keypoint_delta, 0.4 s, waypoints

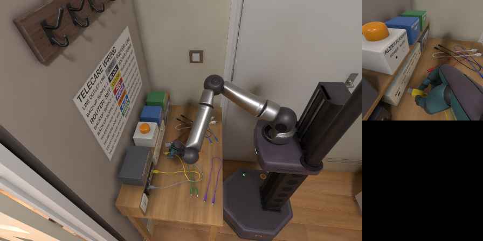R -124 928 624, -59 80 7, 16 3 99, 3, tips 16 34 124, 16 58 125, 6 45 63, -10 43 56, -22 42 51. Base. Camera 1845, -5 73 68, 100 6 0

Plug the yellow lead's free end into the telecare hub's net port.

R463573516499500506498499497t502516494i502485494m500500500r500499500l501499500
